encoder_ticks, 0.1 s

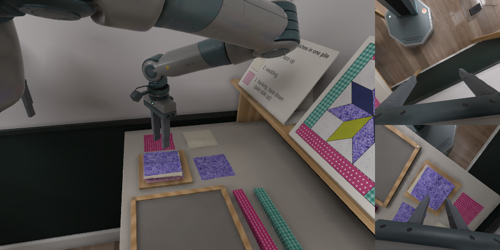R joints 70 48 -106 116 -117 69 -60, 472 -243 111, 0 0 -100, 70 71 0, 47. L joints 25 43 -34 128 55 -114 54, 443 276 193, 0 0 -100, 0 100 0, 128. Torso joints 861. Base. Camera -222 -438 598, 85 13 -51, 15 -99 1
2850,2589,838,3367,716,2837,1363,47,2335,2533,1660,3499,2673,748,2666,128,861,0,0,2048

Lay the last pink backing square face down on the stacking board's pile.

2877,2570,816,3331,742,2817,1238,47,2336,2534,1660,3500,2675,747,2666,128,860,0,0,2048
